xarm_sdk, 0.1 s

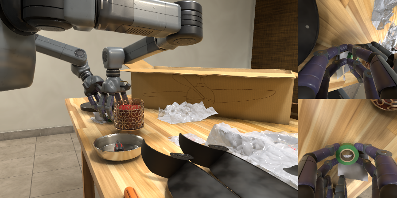R 532 -115 22, -1 -1 -100, -98 20 0, 35, tips 23 -27 175, 22 27 175, -22 31 175, -22 -32 175. L 585 -52 46, -11 -68 -72, -13 -71 69, 0, tips 22 6 176, 22 -7 176, -22 -8 175, -22 5 175. Camera -379 -660 296, 91 38 -18, 39 -92 0
right.set_servo_cartesian([531.8, -115.4, 21.6, 179.7, -0.6, -101.8])
right.set_gripper_position(197)
right.move_thumb(22.8, -27.2, 175.4)
right.move_index(22.1, 27.0, 175.4)
right.move_middle(-22.1, 31.2, 175.4)
right.move_ring(-22.1, -32.0, 175.2)
left.set_servo_cartesian([584.8, -52.2, 46.5, 136.4, -0.2, -9.7])
left.set_gripper_position(0)
left.move_thumb(22.1, 6.2, 175.7)
left.move_index(22.1, -7.0, 176.0)
left.move_middle(-22.1, -8.5, 175.0)
left.move_ring(-22.1, 4.9, 175.3)

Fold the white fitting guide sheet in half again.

right.set_servo_cartesian([531.5, -115.4, 21.1, 179.7, -0.7, -101.8])
right.set_gripper_position(110)
right.move_thumb(22.3, -13.8, 170.9)
right.move_index(22.1, 6.8, 168.9)
right.move_middle(-22.1, 9.3, 169.3)
right.move_ring(-22.1, -10.0, 169.0)
left.set_servo_cartesian([571.5, -50.0, 58.3, 131.0, -0.1, -9.7])
left.set_gripper_position(1)
left.move_thumb(22.1, -8.1, 168.3)
left.move_index(22.1, 15.0, 165.2)
left.move_middle(-22.1, 10.9, 165.6)
left.move_ring(-22.1, -15.2, 164.4)
